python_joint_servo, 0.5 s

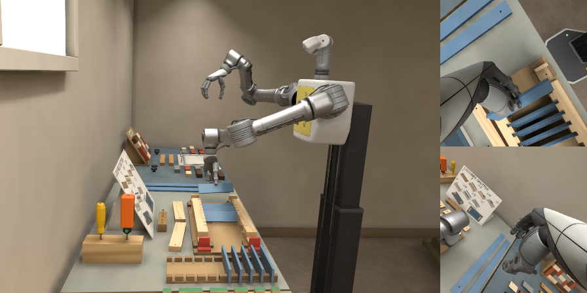R joints 40 77 -2 139 83 -97 51, 503 -325 1365, 0 1 -100, 98 21 0, 62, tips 12 12 134, 25 90 136, 6 89 136, -11 90 131. L joints 68 10 -83 86 70 -88 5, 501 -66 962, -9 70 -71, -2 71 70, 3, tips 17 -40 134, 26 -59 136, 7 -60 135, -11 -47 60. Torso joints 906. Base. Camera 748 1664 1475, -14 -97 -18, -99 14 6
right.servo_j([0.700, 1.338, -0.033, 2.430, 1.445, -1.686, 0.885])
right.gripper.move(0.062)
right.move_thumb(0.012, 0.012, 0.134)
right.move_index(0.025, 0.090, 0.136)
right.move_middle(0.006, 0.089, 0.136)
right.move_ring(-0.011, 0.090, 0.131)
left.servo_j([1.184, 0.168, -1.443, 1.509, 1.222, -1.542, 0.087])
left.gripper.move(0.003)
left.move_thumb(0.017, -0.040, 0.134)
left.move_index(0.026, -0.059, 0.136)
left.move_middle(0.007, -0.060, 0.135)
left.move_ring(-0.011, -0.047, 0.060)
torso.move(0.906)
base.move(0.000, 0.000, 0.000)

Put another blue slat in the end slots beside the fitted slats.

right.servo_j([0.698, 1.338, -0.031, 2.430, 1.446, -1.685, 0.884])
left.servo_j([1.173, 0.136, -1.469, 1.468, 1.204, -1.522, 0.052])
left.gripper.move(0.000)
left.move_thumb(0.017, -0.053, 0.129)
left.move_index(0.024, -0.052, 0.133)
left.move_middle(0.007, -0.054, 0.132)
